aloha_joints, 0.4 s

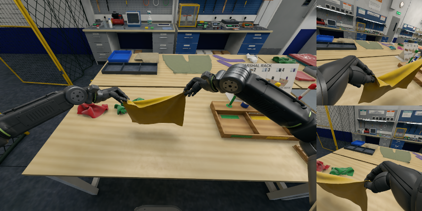R joints 65 54 -55 115 67 -61 69, 543 -125 305, 1 58 -82, 100 -2 0, 0, tips 13 37 104, 18 46 105, 3 45 104, -11 40 102, -23 42 92. L joints 67 64 -73 105 99 -31 42, 548 153 261, -8 -78 -62, -100 10 0, 0, tips 13 -36 105, 18 -44 106, 2 -41 107, -11 -39 102, -23 -39 92. Torso joints 764. Base. Head 0 45. Camera 135 0 636, 71 0 -71, 0 -100 0
[1.177, 1.113, -1.271, 1.840, 1.735, -0.543, 0.727, 0.00, 0.013, -0.036, 0.105, 0.018, -0.044, 0.106, 0.002, -0.041, 0.107, -0.011, -0.039, 0.102, -0.023, -0.039, 0.092, 1.136, 0.948, -0.965, 2.002, 1.162, -1.071, 1.211, 0.00, 0.013, 0.037, 0.104, 0.018, 0.046, 0.105, 0.003, 0.045, 0.104, -0.011, 0.040, 0.102, -0.023, 0.042, 0.092, 0.764, 0.000, 0.000, 0.000, -0.001, 0.786]

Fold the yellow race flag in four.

[1.176, 1.141, -1.281, 1.895, 1.695, -0.527, 0.779, 0.00, 0.014, -0.051, 0.100, 0.017, -0.035, 0.103, 0.003, -0.035, 0.104, -0.011, -0.038, 0.102, -0.023, -0.040, 0.092, 1.124, 0.974, -0.960, 2.048, 1.156, -1.072, 1.237, 0.00, 0.014, 0.046, 0.100, 0.017, 0.039, 0.103, 0.004, 0.044, 0.104, -0.011, 0.040, 0.102, -0.023, 0.042, 0.092, 0.764, 0.000, 0.000, 0.000, 0.000, 0.785]
